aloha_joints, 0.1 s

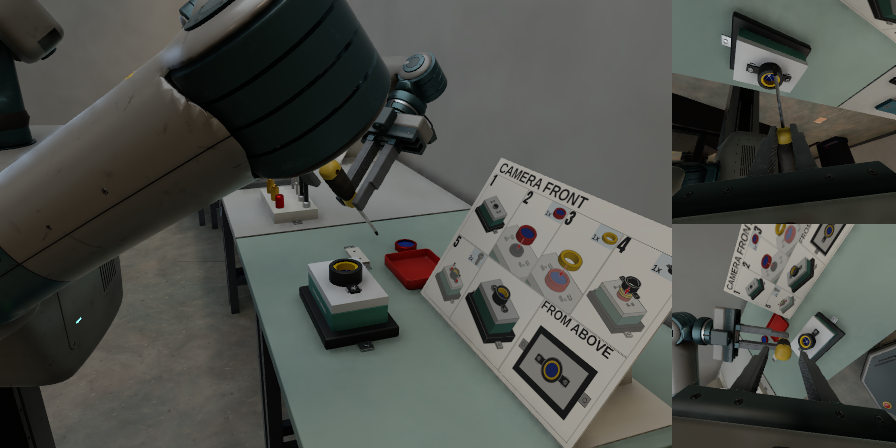R joints 120 19 -77 125 -90 75 -21, 458 95 309, 45 46 -77, -54 -54 -64, 56. L joints 111 42 -101 92 152 -90 95, 506 142 231, -52 -51 -69, 71 -71 0, 24. Torso joints 603. Base. Camera 449 -660 511, 3 93 -37, 100 -4 -1
[1.940, 0.737, -1.761, 1.602, 2.653, -1.565, 1.651, 0.18, 2.097, 0.333, -1.341, 2.183, -1.579, 1.306, -0.361, 0.43, 0.603, 0.000, 0.000, 0.000]

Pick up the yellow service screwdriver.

[1.940, 0.735, -1.760, 1.603, 2.654, -1.562, 1.652, 0.00, 2.096, 0.340, -1.340, 2.186, -1.577, 1.306, -0.365, 0.43, 0.603, 0.000, 0.000, 0.000]
